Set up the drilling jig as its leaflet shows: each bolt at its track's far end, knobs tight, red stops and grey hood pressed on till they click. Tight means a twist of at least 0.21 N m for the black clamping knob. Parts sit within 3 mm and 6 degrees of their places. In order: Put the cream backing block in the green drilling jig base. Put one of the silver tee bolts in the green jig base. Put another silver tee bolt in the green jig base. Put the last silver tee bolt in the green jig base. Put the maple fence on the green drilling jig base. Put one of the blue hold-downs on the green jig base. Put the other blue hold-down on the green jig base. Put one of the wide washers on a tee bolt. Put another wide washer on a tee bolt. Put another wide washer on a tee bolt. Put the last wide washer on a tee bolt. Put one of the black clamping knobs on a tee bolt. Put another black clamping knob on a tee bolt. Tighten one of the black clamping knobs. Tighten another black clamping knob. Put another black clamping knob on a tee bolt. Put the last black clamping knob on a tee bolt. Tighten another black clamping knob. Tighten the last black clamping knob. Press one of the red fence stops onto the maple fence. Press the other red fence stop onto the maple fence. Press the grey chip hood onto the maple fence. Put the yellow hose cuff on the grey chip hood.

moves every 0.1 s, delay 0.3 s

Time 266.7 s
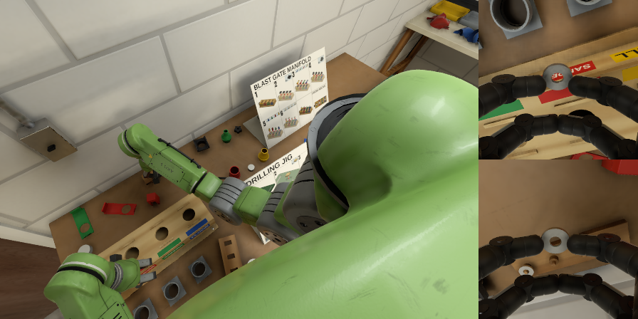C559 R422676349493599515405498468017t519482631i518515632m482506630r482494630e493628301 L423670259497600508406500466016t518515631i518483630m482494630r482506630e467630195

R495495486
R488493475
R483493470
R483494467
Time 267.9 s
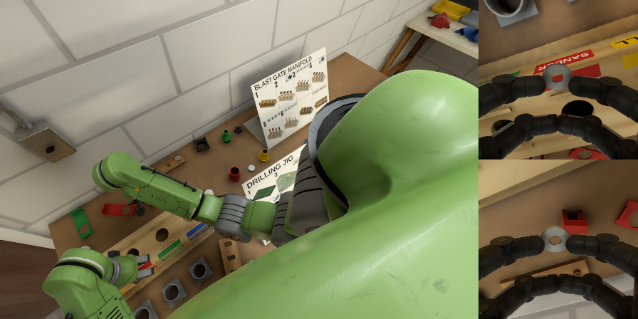C559 R425669314493599514405498468015t519482631i518514631m482506630r482494630e498630287 L423670259498600508406500466016t518515631i518483630m482494630r482506630e467632196

R551498464
R552501464
R553503465499500498500
R553504466e553494499 L503499500501500501500
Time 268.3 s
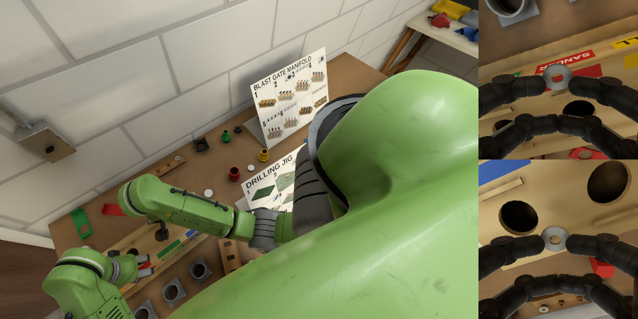C559 R446667299493599514405497468015t519482632i518514632m482506630r482494630e517633280 L423670259498600508406500466016t518515631i518483630m482494630r482506630e467632196

R553504467 L514497499502500501500
R552504467 L528494497503500501500
R550505466499501499500 L542492495504500502500
R547505468 L549490494505500502500
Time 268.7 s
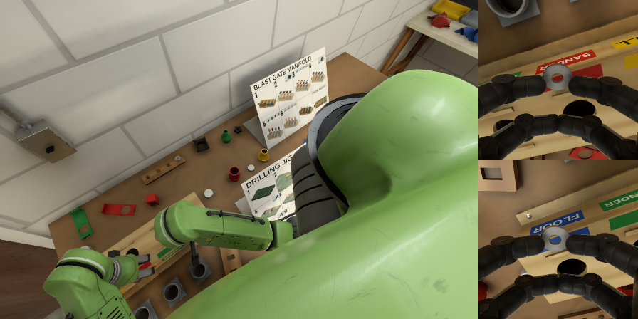C559 R467668284493599514405498468015t519482632i518514632m482506630r482494630e540633278 L424670259497600509406500466016t518515631i518483630m482494630r482506630e467632195

R541504473499500498500 L546490494505500501500
R533503478 L538492496505500500500e460490476
R522502485 L527495498e466491489
R513501492 L518497499502500499500
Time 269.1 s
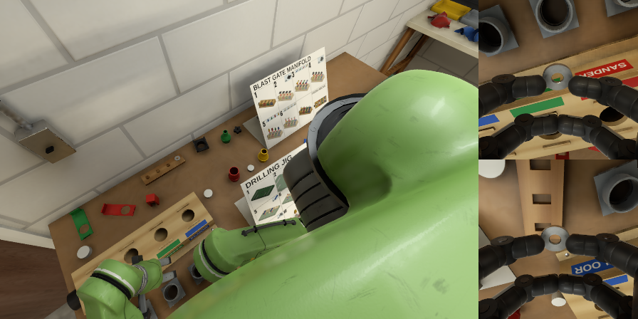C559 R487669271494599513405498468015t519482632i518514632m482506630r482494630e558631287 L441667257493599515406499466016t518515631i518483630m482494630r482506630e461630181

R507501497 L510499500
hold
hold
hold
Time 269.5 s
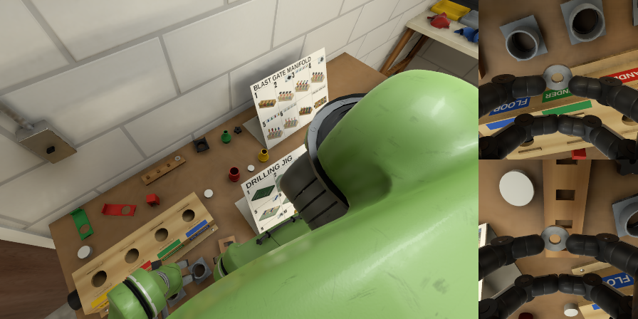C559 R496670265495599513405499468015t519482632i518514632m482506630r482494630e562629298 L452665257493598519406500466016t518515631i518483630m482494630r482506630e446628174

R500500500
hold
R499501501 L499500501
hold
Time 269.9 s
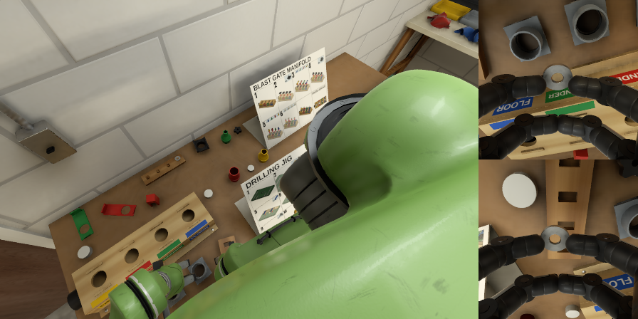C559 R496670265495599513405499468015t519482632i518514632m482506630r482494630e562629298 L452665257493598519406501466016t518515631i518483630m482494630r482506630e446628175

R499501500
hold
hold
hold
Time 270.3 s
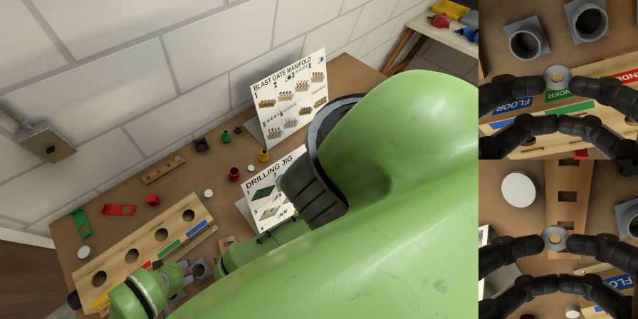C559 R496671265495599513405499468015t519482632i518514632m482506630r482494630e562629297 L452665257494598519406501466016t518515631i518483630m482494630r482506630e447628175

B500498500
B499495500
B498491500
B497487500
L502500501 B496483500
B495480501
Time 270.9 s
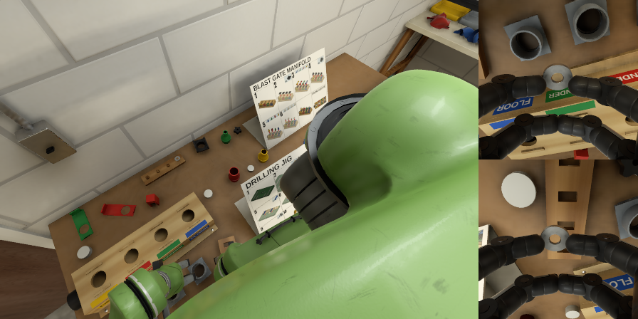C559 R496671266495599513405500468015t519482632i518514632m482506630r482494630e562629298 L452665257494598519406501466016t518515631i518483630m482494630r482506630e447628175

B495477501
B494473500
B493469500
B492466500
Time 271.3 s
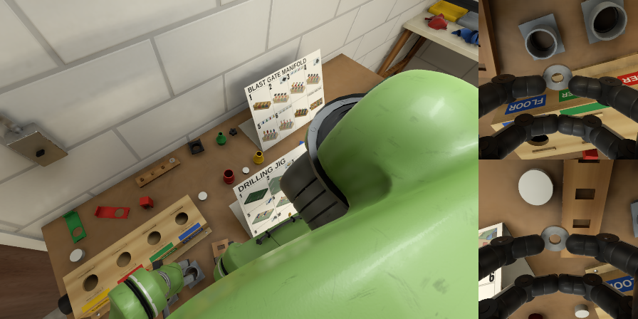C559 R496671265495599513405500468015t519482632i518514632m482506630r482494630e562629298 L452665257494598519406501466016t518515631i518483630m482494630r482506630e447628175

B492463500
B491460500
B490456501
B489453501
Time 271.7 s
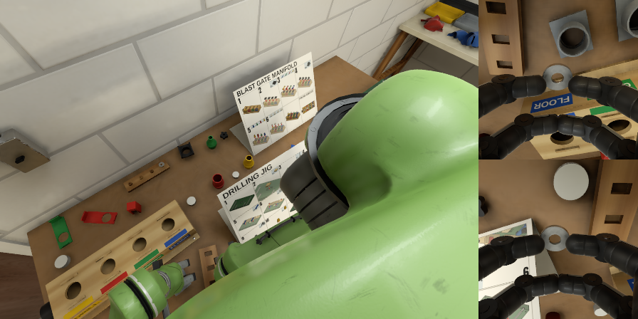C559 R496671266495599513405500468015t519482632i518514632m482506630r482494630e562629298 L452665257494598519406501466016t518515631i518483630m482494630r482506630e447628175

B489451500
B488449500
B488446500
B487443500
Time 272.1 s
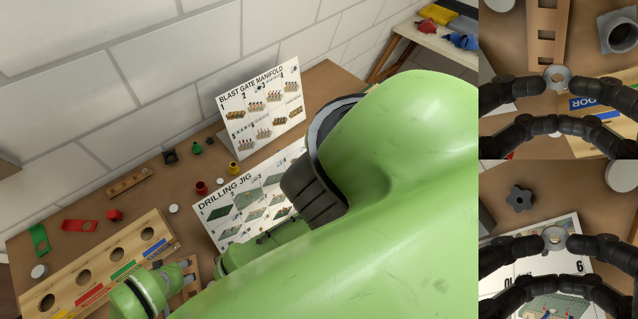C559 R496671266495599513405500468015t519482632i518514632m482506630r482494630e562629298 L452665257494598519406501466016t518515631i518483630m482494630r482506630e447628175

B486441500
B486439501
B486437501
B485435501
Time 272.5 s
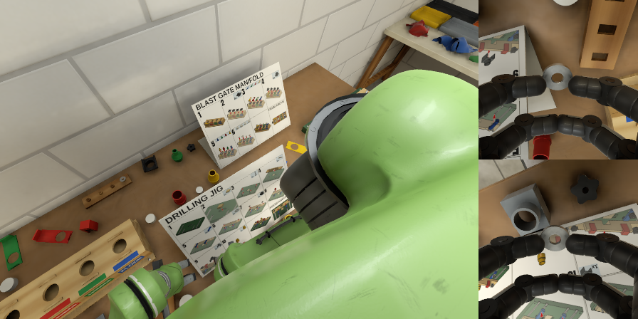C559 R496671266495599513405500468015t519482632i518514632m482506630r482494630e565629299 L452665257494598519406501466016t518515631i518483630m482494630r482506630e450628176

B485434500
B485433500
B485432500
B484431501
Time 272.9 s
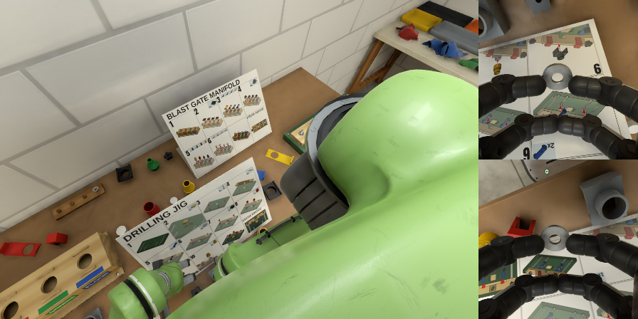C559 R496671265495599513405500468015t519482632i518514632m482506630r482494630e562629297 L452665257494598519406501466016t518515631i518483630m482494630r482506630e447628175

Rt500507496i500492496 B484430501
B484429501
B484429500
B484429500
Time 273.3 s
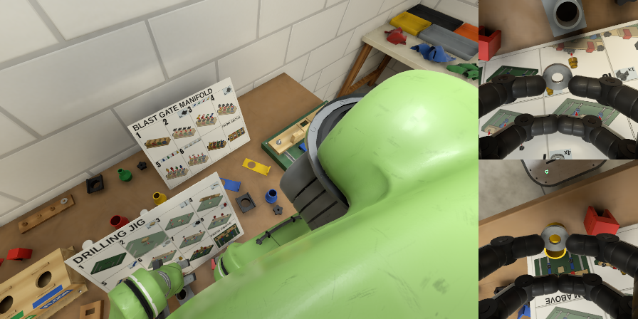C559 R496671265495599513405500468015t519482632i518514632m482506630r482494630e565629299 L452665257494598519406501466016t518515631i518483630m482494630r482506630e450628176

B483429500
L500500500 B484429501
B484430501
B484430501
